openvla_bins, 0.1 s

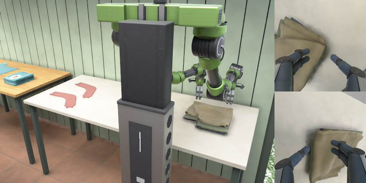R 648 69 1726, -13 99 11, -24 7 -97, 55, tips 0 -37 145, 12 36 147, -12 36 147. L 451 33 1816, -6 96 26, 9 -25 96, 54, tips 0 36 146, 12 -35 147, -12 -35 147. Base. Camera 856, -2 -92 -39

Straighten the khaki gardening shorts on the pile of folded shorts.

128 129 129 128 130 129 111 128 128 128 128 128 128 128 128 128 130 129 128 121 140 132 110 128 128 128 128 128 128 128 128 128 128 128 128
